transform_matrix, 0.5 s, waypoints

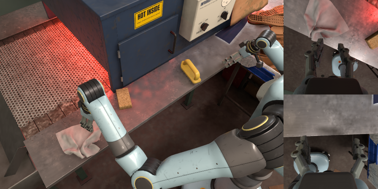R 432 -302 63, 46 -1 -89, 0 -100 1, 104. L 506 506 146, 16 10 -98, 41 -91 -2, 40. Camera 38 615 934, 47 -36 -81, -61 -79 0
right matrix: 0.888 -0.004 0.461 0.432 -0.001 -1.000 -0.007 -0.302 0.461 0.006 -0.888 0.063; gripper: 0.104
left matrix: 0.899 0.408 0.160 0.506 0.397 -0.913 0.097 0.506 0.185 -0.024 -0.982 0.146; gripper: 0.040

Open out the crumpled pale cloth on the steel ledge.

left matrix: 0.963 0.269 0.006 0.561 0.269 -0.963 0.003 0.472 0.007 -0.002 -1.000 0.045; gripper: 0.034
